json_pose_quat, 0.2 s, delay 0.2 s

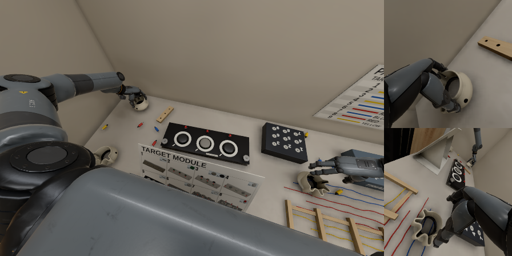R 392 -469 133, 0 0 -100, 8 100 0, 96, tips 17 -13 122, 29 102 125, 6 107 125, -13 40 67. L 589 530 53, 0 0 -100, -95 32 0, 54, tips 16 2 124, 28 -94 126, 6 -45 64, -13 -42 57. Base. Head 17 57. Camera 117 21 668, 52 16 -84, 29 -96 0
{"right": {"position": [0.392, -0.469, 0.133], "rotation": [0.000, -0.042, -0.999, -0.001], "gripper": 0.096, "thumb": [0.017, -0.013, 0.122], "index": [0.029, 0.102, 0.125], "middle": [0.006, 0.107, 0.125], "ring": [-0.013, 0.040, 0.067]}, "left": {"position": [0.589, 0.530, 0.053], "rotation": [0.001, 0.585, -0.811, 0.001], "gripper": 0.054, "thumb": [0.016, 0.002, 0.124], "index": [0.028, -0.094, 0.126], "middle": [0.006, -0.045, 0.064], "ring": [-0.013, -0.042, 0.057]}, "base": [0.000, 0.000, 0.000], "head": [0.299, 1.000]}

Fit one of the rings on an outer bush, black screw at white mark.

{"right": {"position": [0.391, -0.469, 0.133], "index": [0.030, 0.106, 0.123], "ring": [-0.013, 0.040, 0.066]}, "left": {"position": [0.585, 0.525, 0.074], "gripper": 0.039, "thumb": [0.019, -0.019, 0.125], "index": [0.027, -0.077, 0.127]}}
